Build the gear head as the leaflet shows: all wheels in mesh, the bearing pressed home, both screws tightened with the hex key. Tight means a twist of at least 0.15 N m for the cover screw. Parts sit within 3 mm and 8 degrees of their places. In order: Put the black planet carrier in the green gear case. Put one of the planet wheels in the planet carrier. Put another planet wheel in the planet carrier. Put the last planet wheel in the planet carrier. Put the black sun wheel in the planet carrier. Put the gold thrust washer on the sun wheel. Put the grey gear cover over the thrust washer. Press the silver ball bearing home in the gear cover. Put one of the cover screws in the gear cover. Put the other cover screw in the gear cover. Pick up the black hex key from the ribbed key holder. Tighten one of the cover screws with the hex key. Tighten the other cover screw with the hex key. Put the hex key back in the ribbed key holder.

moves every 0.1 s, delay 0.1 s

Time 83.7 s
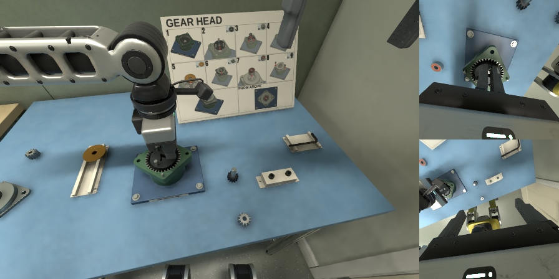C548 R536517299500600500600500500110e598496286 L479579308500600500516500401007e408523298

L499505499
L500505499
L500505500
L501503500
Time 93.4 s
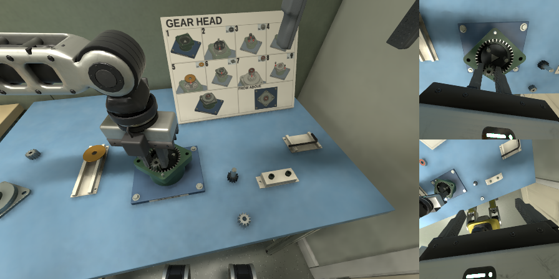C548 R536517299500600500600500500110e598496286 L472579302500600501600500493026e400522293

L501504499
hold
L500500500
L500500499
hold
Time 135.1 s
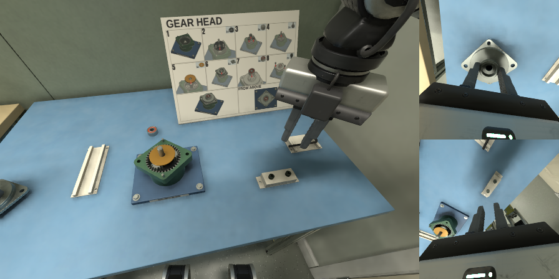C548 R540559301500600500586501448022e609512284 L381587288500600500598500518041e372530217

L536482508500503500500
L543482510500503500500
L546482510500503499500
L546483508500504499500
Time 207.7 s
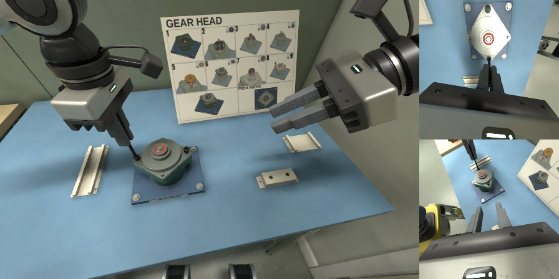C548 R527548305424564511515501599030e626512254 L460563305500600500513500401006e392508281

L500501500500447500500e501494498
L500500500500447500500e501494498
L500500500500447500500e501493498
L501500500500448500500e502493498
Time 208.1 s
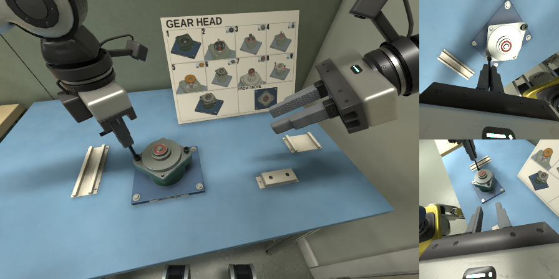C548 R527548305424564511515501599030e626512254 L460564304500600500587500450006e392505281

L501500500500448500500e502493498
L501499500500447500500e502492498
L501499500500447500500e502492498
L500500500500447500500e501493497
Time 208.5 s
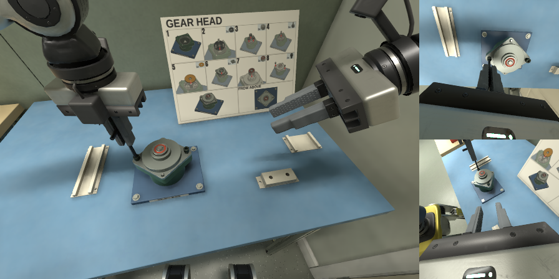C548 R527548305424564511515501599030e626512254 L461563304500600500598500519006e393502280

L500500501500447500500e501492497
L500500501500447500500e502492497
L500500501500447500500e502492497
L500500500500447500500e502491497
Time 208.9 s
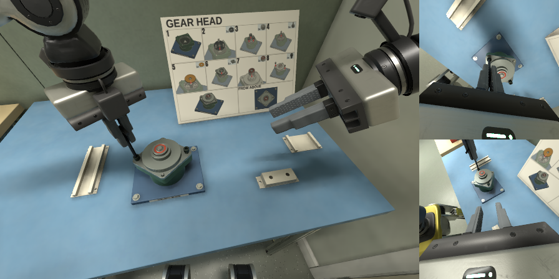C548 R527548305424564511515501599030e626512254 L461563305500600500553500585006e394498278

L501500500500451500500e502491497
L501501500501470500500
L501503500501490500500
L500504500
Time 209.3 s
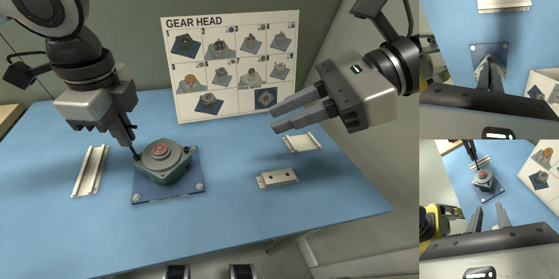C548 R527548305424564511515501599030e626512254 L461564305500600500509500600006e395496278

L500504500
hold
hold
hold
L500500500500522500500
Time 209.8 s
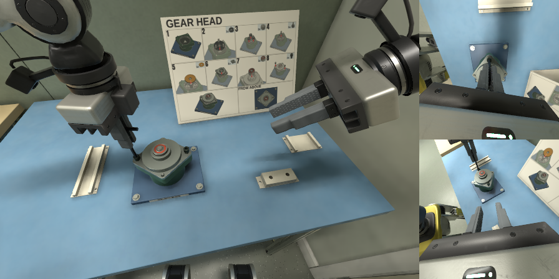C548 R527548305424564511515501599030e626512254 L461565305500600500509500600006e395496278

L500500500499545500500
L499500500499553500500e497508502
L499500499500553499500e496507501
L499500499500553500500e496508502
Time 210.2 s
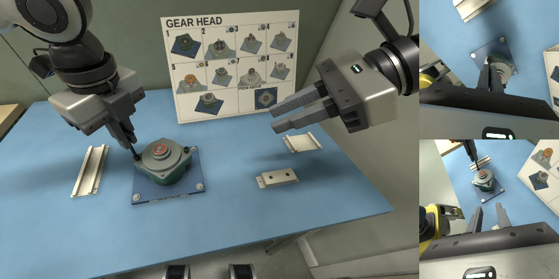C548 R527548305424564511515501599030e626512254 L461565305500600500567500574006e394500279

L499500500500553500500e498508503
L499500500500553500500e499508502
L500500500500553500500e499507503
L500500500500553501500e500507503
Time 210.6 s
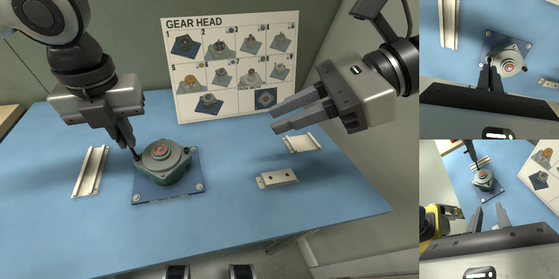C548 R527548305424564511515501599030e626512254 L461565305500600500600500502006e393504280

L499500500500553501500e499507502
L499500500500553500500e498507502
L499500500500553500500e498506502
L499500500500553500500e499506502
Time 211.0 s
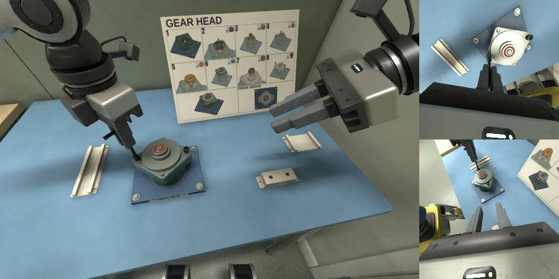C548 R527548305424564511515501599030e626512254 L460565305500600500562500422006e392507281

L500500501500553501500e500506502
L500500500500554501500e500506502
L500500500500554500500e499506502
L500500500500553500500e499505502
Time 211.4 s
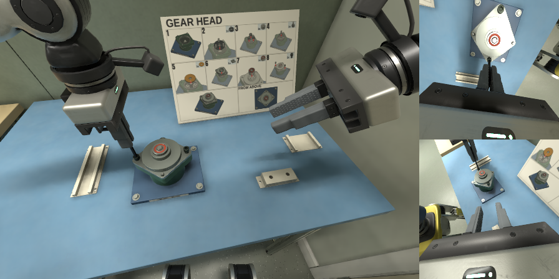C548 R527548305424564511515501599030e626512254 L460565305500600500495500400006e392509282

L500499500500553500500e500505502
L500499500500553500500e500506502
L500499500500553500500e500505502
L500500500500553500500e500505502
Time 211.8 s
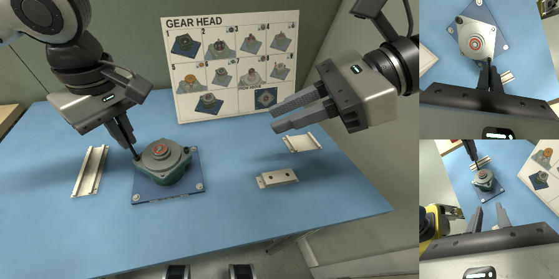C548 R527548305424564511515501599030e626512254 L460565306500600500418500443006e392512283

L500500500500553500500e500506502
L500500500500553500500e501506502
L501500500500553500500e501505502
L500500500500554501500e501505502
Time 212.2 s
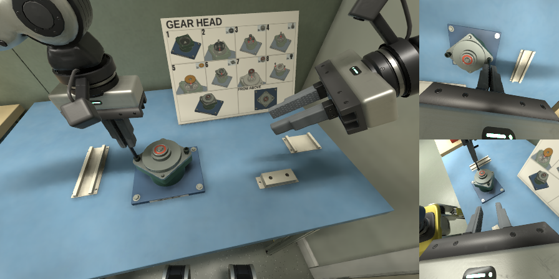C548 R527549305424564511515501599030e626513254 L460565306500600500401500511006e392515284

L500500500500550500500e500505502
L500500500500530500500e500503501
L500500500500510500500
hold
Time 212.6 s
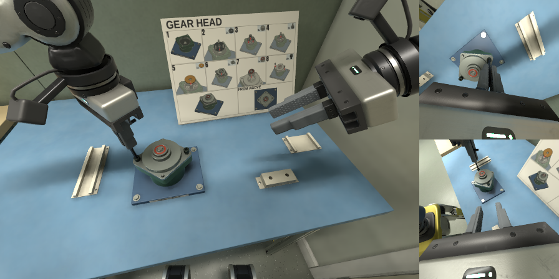C548 R527548305424564511515501599030e626513254 L461565306500600500423500564006e392516284

hold
L500497500500498500500
L500494500500493500500
L500495500500475500500
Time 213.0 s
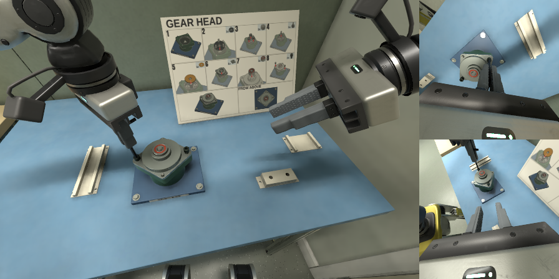C548 R527548305424564511515501599030e626512254 L461564306500600500420500560006e392515284

L500498500500457500500
L499500500500449500500e500493498
L499500500500447500500e500491497
L499500500500447500500e500493497
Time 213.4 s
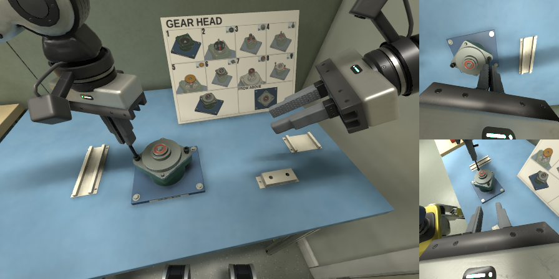C548 R527549305424564511515501599030e626512254 L460564306500600500400500492006e392513283

L499500500500448500500e500495498
L500500499500448500500e501494498
L500500499500447500500e501494498
L500500499500447500500e501494498
